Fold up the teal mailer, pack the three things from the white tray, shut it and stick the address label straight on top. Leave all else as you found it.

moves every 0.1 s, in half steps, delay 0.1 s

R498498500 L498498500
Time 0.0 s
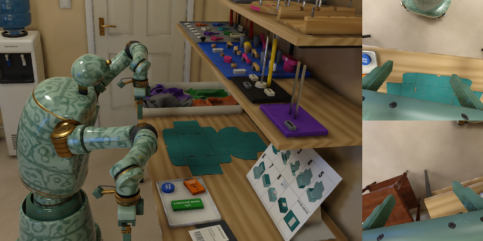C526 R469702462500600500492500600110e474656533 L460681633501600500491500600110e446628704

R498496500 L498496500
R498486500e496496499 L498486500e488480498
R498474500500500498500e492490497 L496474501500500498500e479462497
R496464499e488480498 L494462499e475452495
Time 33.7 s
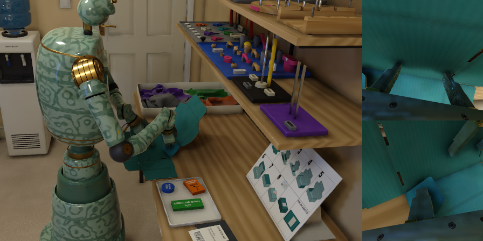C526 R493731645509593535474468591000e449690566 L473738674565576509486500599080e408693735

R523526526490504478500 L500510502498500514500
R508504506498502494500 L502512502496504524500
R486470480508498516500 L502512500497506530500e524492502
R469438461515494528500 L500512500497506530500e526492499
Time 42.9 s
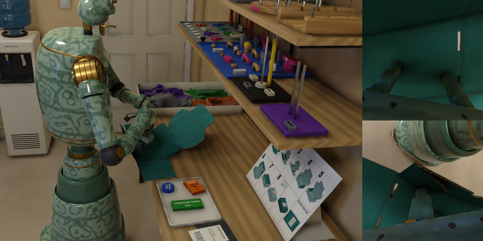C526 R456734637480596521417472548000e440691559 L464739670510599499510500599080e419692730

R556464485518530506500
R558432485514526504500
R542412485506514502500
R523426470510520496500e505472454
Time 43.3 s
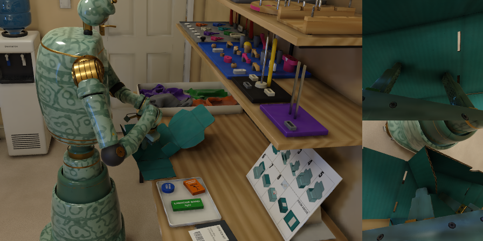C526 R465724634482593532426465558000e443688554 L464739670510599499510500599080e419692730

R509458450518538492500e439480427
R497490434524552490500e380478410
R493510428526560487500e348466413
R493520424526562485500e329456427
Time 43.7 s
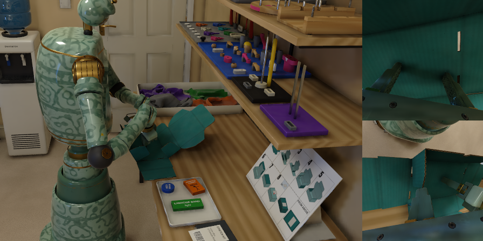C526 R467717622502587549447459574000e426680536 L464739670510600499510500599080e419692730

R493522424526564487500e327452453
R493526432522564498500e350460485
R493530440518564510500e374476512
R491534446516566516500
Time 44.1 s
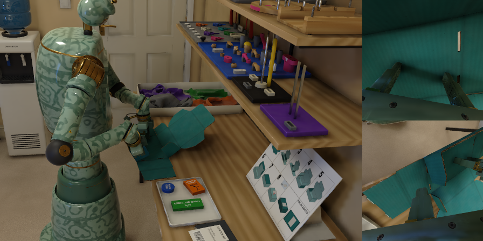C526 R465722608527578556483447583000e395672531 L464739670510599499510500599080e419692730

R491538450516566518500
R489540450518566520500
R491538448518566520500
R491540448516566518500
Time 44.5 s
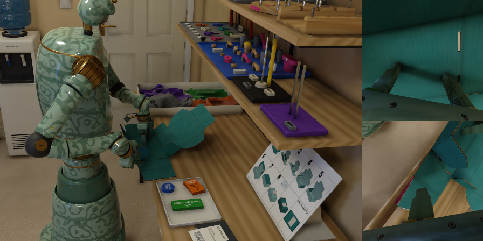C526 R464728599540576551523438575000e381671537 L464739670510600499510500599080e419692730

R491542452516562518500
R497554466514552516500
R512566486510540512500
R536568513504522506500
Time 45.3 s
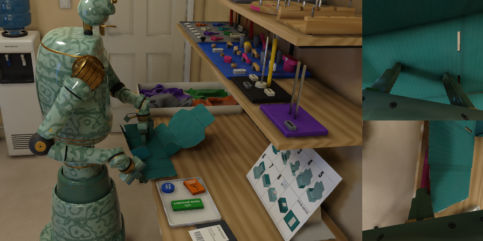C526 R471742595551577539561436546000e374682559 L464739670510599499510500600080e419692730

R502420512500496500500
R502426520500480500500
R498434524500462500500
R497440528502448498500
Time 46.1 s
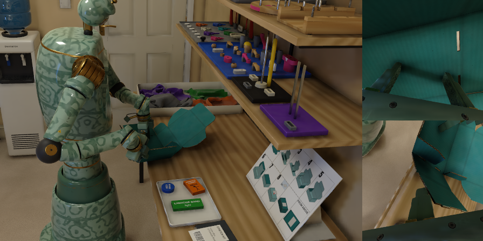C526 R469717605524575562527433570000e394675534 L464739670510599499509500600080e419692730

R493468546512436498500
R497472548514436498500 L496508500
R499474550512438500500e608506500
R501476556512440502500e610520524
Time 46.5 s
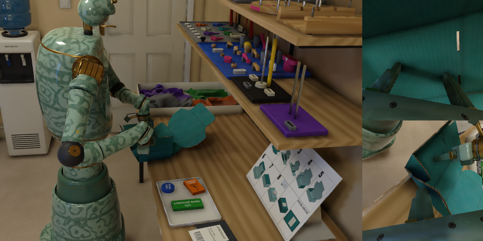C526 R469712614498570572498428570000e411674528 L464739670510599499510500600080e419692730

R503482554512448504500
R500498510504490502500
R495512460494536498500
R491522436488560498500e385472466
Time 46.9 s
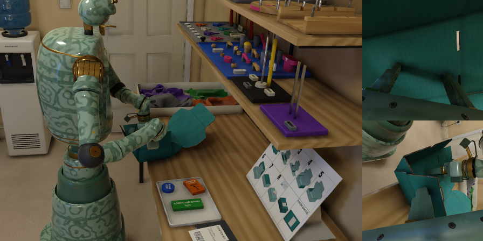C526 R470711620483566573486425565000e427676532 L464739670510600499510500600080e419692730

R497526438488566500500e380482486
R505532442488566500500e382494508
R507536444488566500500e387504528
R509546446488568502500e393516550
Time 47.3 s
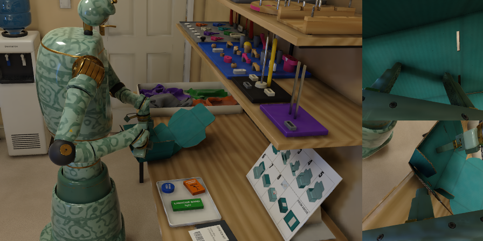C526 R470717606519573566521431570000e399673530 L464739670510600499510500600080e419692730

R511550450488564504500e407524564
R507534466492542502500
R502514484
R500504496498504500500
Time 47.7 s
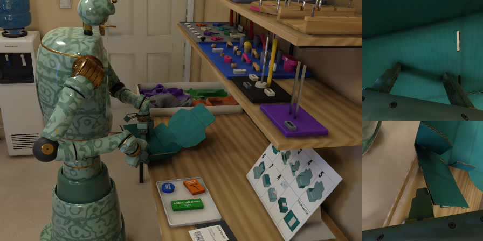C526 R471724599536576554543435563000e386676539 L464739670510599499510500600080e419692730

hold
hold
R504492490500472494500
R508484480500446488500e565456425
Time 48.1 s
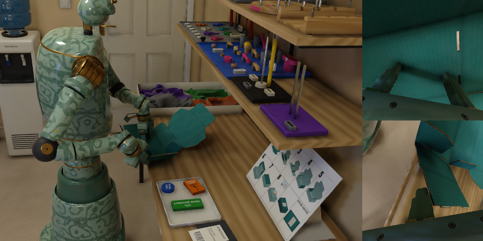C526 R471724598534576556538435566000e388675536 L464739670510599499510500599080e419692730

R511482474500432484500e578448422
R510484476502432484500e579456442
R508482478500432486500e577464456
R508480482498434488500
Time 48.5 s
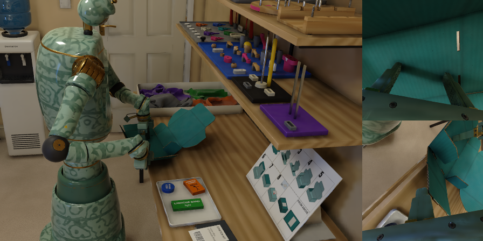C526 R473721593512573567496433574000e404666523 L464739670510599499510500599080e419692730

R512474488488442492500
R514470496474456501500 L498508500500498502495
R514466508460474509500e610462486 L500508502498490502500
R516464516452488513500e606492512 L504506504494482500500
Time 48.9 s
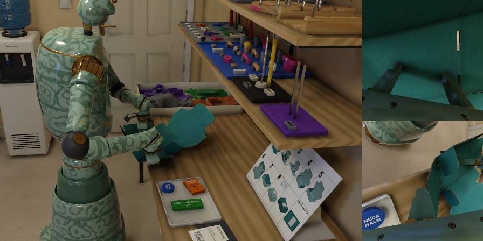C526 R475715592491584554470446579000e425658518 L464739670509600499508500600075e419692730

R519464532450494511514e607524538 L508506504492476498495
R519468556458496507513e611542562 L508506506490472498500
R520474580464496505529e618546582 L508506506488470500495
R522484598470498503500e616544600 L508506508488470500500
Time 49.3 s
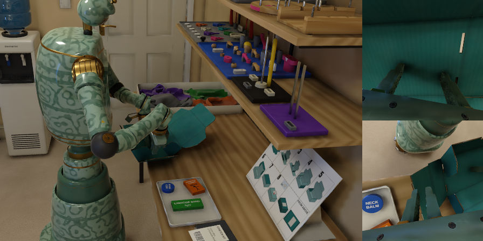C526 R478709601484595528470468590013e441662525 L466739671511599497491504600065e418692730

R520490608474498499525e612532614 L510506506488470498494
R516494610476498498500e604518620 L508506508488470498500
R508502606480498494513e582510616 L506506506488476498500
R500520604484500486500e552520611 L504508504492486498500
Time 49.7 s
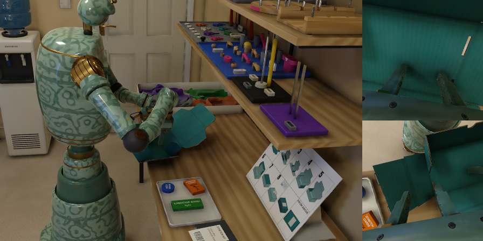C526 R482708625485599507468488594060e469669554 L468738672512599491469512594059e414693732

R490538602490500478510e520534602
R484550596493500472500e496546596 L500508502
R485558574497500474500
R487570540502502482500
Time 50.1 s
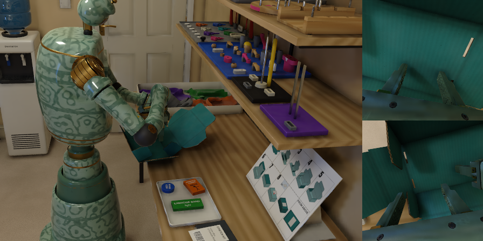C526 R480717644502600500467500594070e470677574 L468738673513599491467513594059e414693732

R490578510504500488500
R492578496506500490500
R494574496506500492500
R496564498
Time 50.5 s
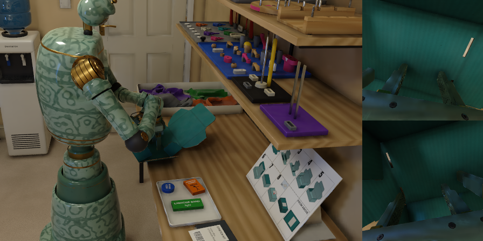C526 R478733646509600503467501594070e461685574 L468738673513599491467513594059e414693732

R498550498502500498500
R500532498
R500518498 L498488506
R500516498 L494448514e508490520
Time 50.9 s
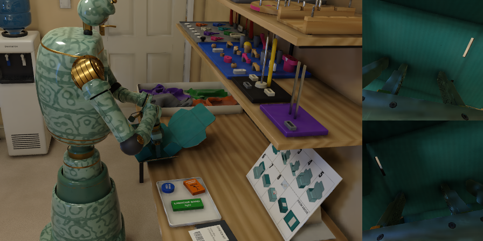C526 R478739646510599504467500594069e458687573 L468738673513599491467513594059e414693732

R500518498 L491416530494500500486
L489412552488502500500
L487434574480502500463
L488460590472502501500
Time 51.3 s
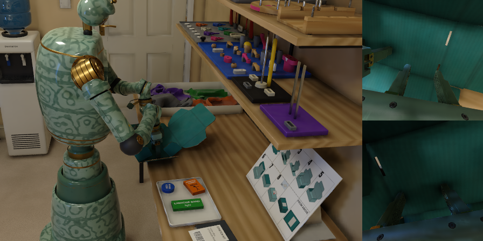C526 R478739646510599504467500594069e458687573 L466723681514598485468519593031e414689740

L490476602468502501478e414454594
L496484606466502499500e412450582
L510494602468504503500e437452561
L532510593470504513500e487466536
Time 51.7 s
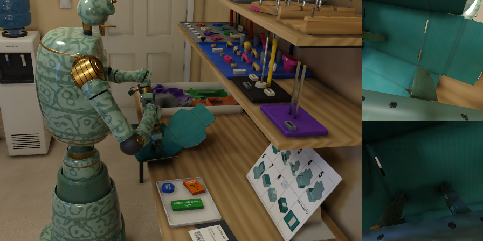C526 R478739646510599504467500594069e458687573 L464718704513591460469542586000e396678761

L550520587472506521500e528482513
L558526579474506523500
L559540561478506522500
L556566525486506522500
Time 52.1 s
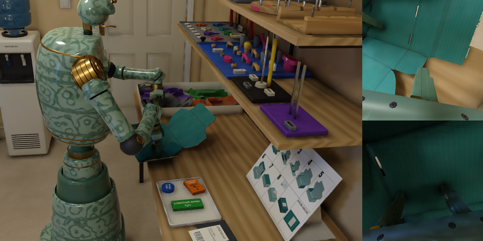C526 R478739646510599504467500594069e458687573 L475724720497582443466553578000e406676762

L546576479494506518500
L533564433498504512500
L510530422504500504500
L483492444510498496500
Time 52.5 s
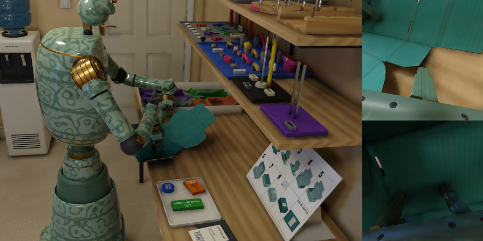C526 R478739646510599504467500594069e458687573 L482736710488580441463552577000e418680751

L463466469516496488500e446506521
L459460469518496482500
L465464457520496480500
L475472446520494482500
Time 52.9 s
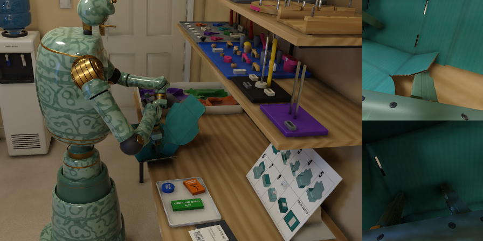C526 R478739646510599504467500594069e458687573 L475728703500587451467546582000e408681755

L487484438522494482500
L501496436522496480500
L515506436522496478500
L527516441524494478500
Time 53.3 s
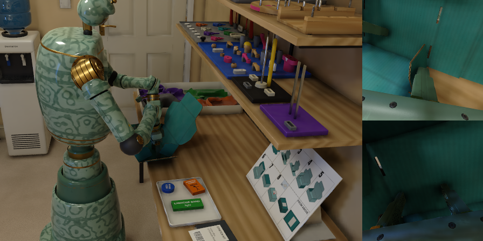C526 R478739646510599504467500594069e458687573 L474726692513592464469538587000e407684752

L537528449526494477500
L545540463526494475500
L540540477522496480500
L522524490
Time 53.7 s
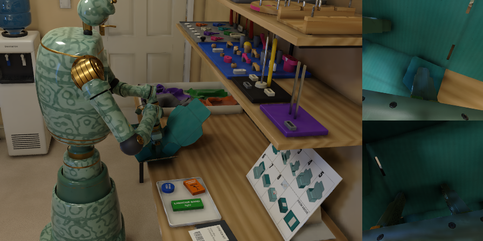C526 R478739646510599504467500594069e458687573 L482733682531594483471526592000e411691738

L496492502498500502500
L470452513484504514500
L458426517480506518500
L466422513488504512500
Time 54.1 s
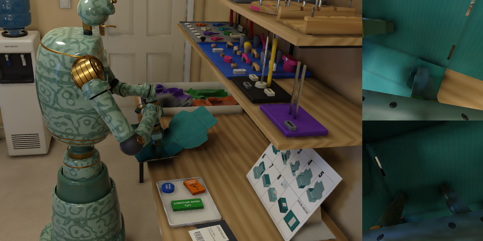C526 R478739646510599504467500594069e458687573 L477725683525594476470531590000e411689742

L476426508
L480430506
L486442506e516484518
L494470504
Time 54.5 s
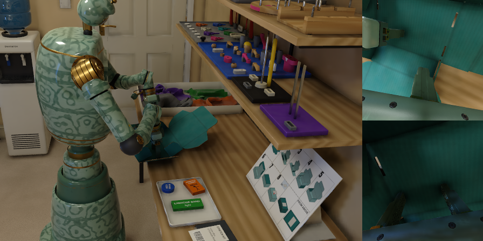C526 R478739646510599504467500594069e458687573 L473711684523594475470532590000e414685747

hold
hold
hold
hold
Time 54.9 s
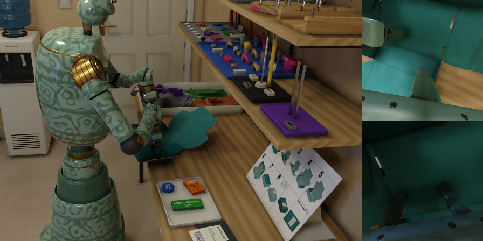C526 R478739646510599504467500594069e458687573 L472710685523594475470531590000e414685748

hold
L502502502
L504502502
hold
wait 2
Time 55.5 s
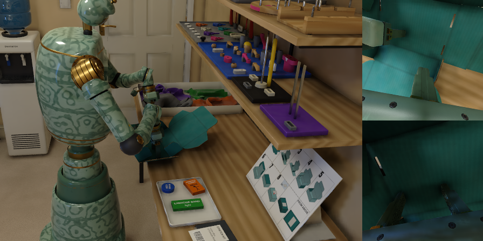C526 R478739646510599504467500594069e458687573 L473710685523594475470531590000e414685748

L464506521486500498500
L429512539474500497500
L407516550468502495500
L409518548470502495500e337454557
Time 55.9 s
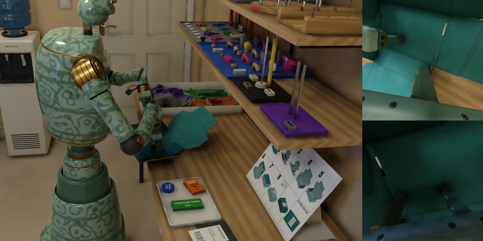C526 R478739646510599504467500594069e458687573 L463711690524590464471542586000e402684753

L411522542474502495500e349440543
L409526536482502496500e367430533
L409532530490500498500e386428522
L406538524e400430510
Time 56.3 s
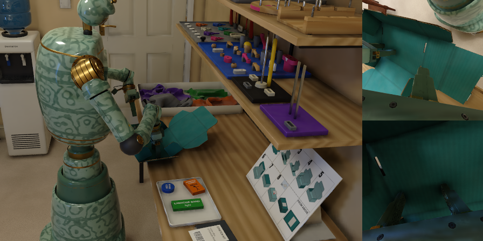C526 R478739646510599504467500594069e458687573 L442717699527582449474557578000e366668764

L406542520e412434500
L412544514498500498500e420444488
L434558489488498486500
L463568463478496476500
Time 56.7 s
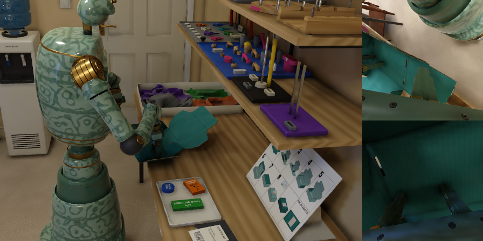C526 R478739646510599504467500594069e458687573 L424727701531578446476562575000e348658761

L503556440482496480500
L537534433492500490500
L559504459506508496500
L564484495516516498500
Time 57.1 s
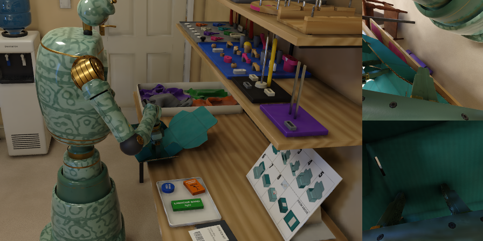C526 R478739646510599504467500594069e458687573 L429734690538571441483568571000e348669752

L564478503524524502500e568548505
L566482493528528503500
L566486477528530501500
L557488471528530501500
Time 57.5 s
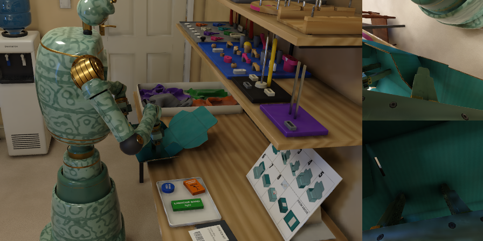C526 R478739646510599504467500594069e458687573 L441731689527581448497554584000e364680752

R498518498 L545490461526532503500
L537496449524532506500
L521504440524534508500
L505510436522538510500
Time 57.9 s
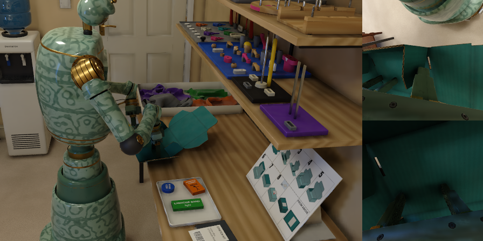C526 R478739646510599504467500594069e458687573 L449730679513591460517538591000e386690745

L487516436522540512500
L477520444518538514500
L481514464512524510500
L496502492502506502500
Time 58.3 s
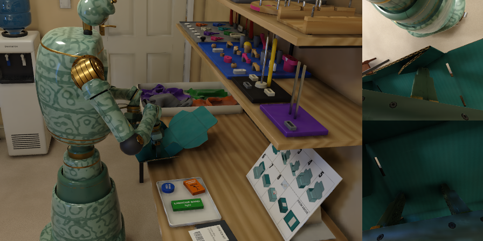C526 R478739646510599504467500594069e458687573 L446733668498595470536529589000e397694737

L514478524490484494500e476496518
L529454545484468490500
L529428543488474492500
R500518498500502500500 L527412531494490496514
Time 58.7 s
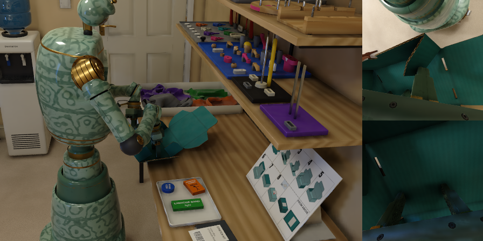C526 R478739646510599504467500594069e458687573 L449725674506593464525533591000e396692742

R506518500500504498500 L531408527500502500507
R516518504502506494500 L537418529504514500533
R530518507502510492500 L553446537512542500500e597456526
R538518509502512492500 L571478543520572498540e604456508
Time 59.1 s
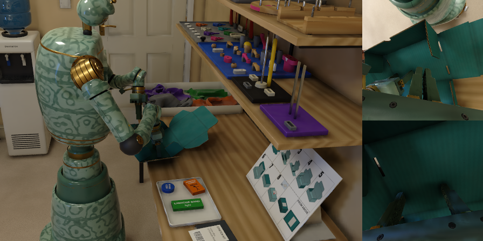C526 R480739647512599504469500595069e458687573 L455709679505594466532531590019e407687748

R536518505502512492500 L585496544524588498539e602458494
R502502500500500500500 L478502486492472502500e466514501
hold
hold
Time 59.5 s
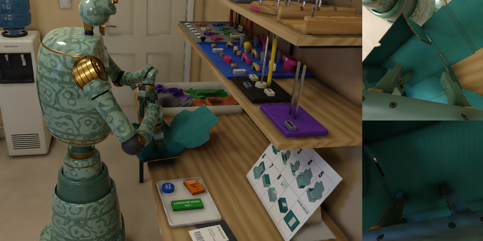C526 R481739647512599504469500595070e458687575 L459709681500595468542529586073e419682748

hold
R504502498
R502504498 L510502506504514500512
R500506498 L536502521512542498500
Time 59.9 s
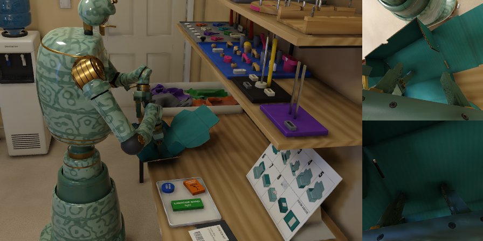C526 R481739647513599504470500595069e458687575 L458708681502595468540529587073e413684749

R504510500 L561502533520564498523e572470493
R510510504 L569504539522574498500e576468485
R518510506 L571504541522576498512
R520510506 L573504541522574498500e570458491
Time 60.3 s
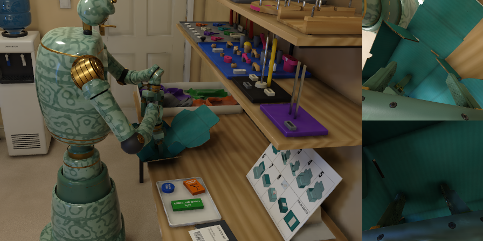C526 R482739648512599504469500595069e459687576 L472709689491598485580516558108e429677747

R518510504 L561502531518562498500e558460495
R510512500 L530502515508532498500e528478499
R504514498
L502500502
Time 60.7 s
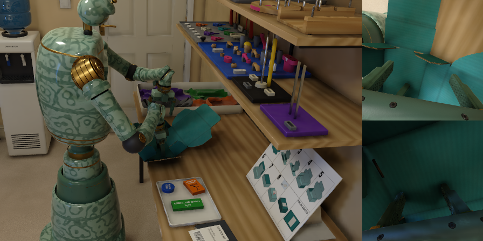C526 R484739649512599504470500595069e460686576 L480710693489599495593512534108e437672746

hold
hold
hold
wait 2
L500500498
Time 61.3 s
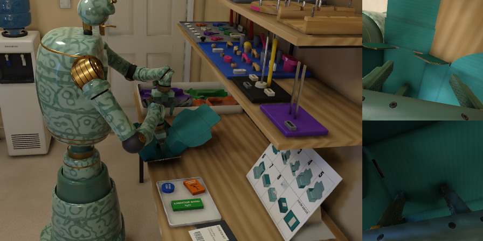C526 R484739649512599504469500595069e460686576 L480710693489599495593512534108e437672746

hold
hold
hold
L498520500
L494538502502498500500
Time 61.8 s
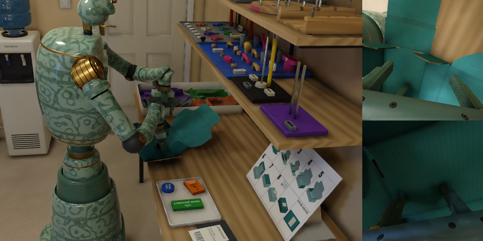C526 R484739649512599504469500595069e460686576 L480710693489599495593512534108e436673746

L490546502
L490540502
L480526496e472524493
L470512491e476516500
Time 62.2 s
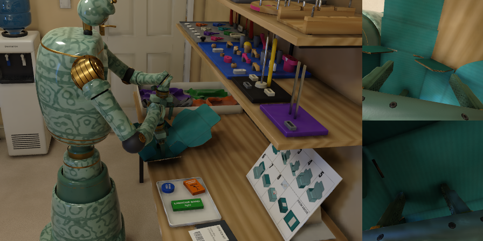C526 R484739649512599504469500595069e460686576 L478718693489599496593512535108e433677744

L466500487
L462498487
L458502485498500506500
L456508481496500510500
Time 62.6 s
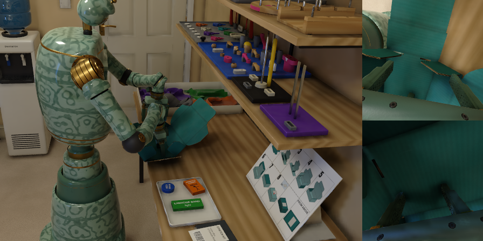C526 R484739649512599504469500595069e460686576 L470718691491600496593510535108e429679746

L454514481494500516500
L456518483492500520500e486512498
L462520487494500514500
L470520491498500504500
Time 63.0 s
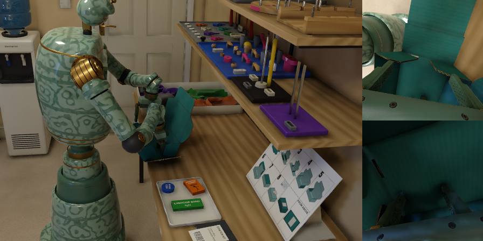C526 R484739649513599504469500595069e460686576 L462718687485599494592516535107e427679746

L480520494504500492500
L490518498506500486487
L500512500504500490500
L506510502502500498477
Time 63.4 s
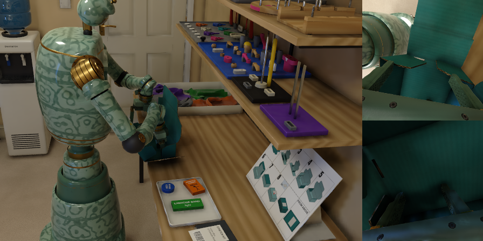C526 R484739649513599504469500595069e460686576 L458721686491600496593510536108e423682746

L512512504
L512512506500500500491
L514512506
L514512506502500498491
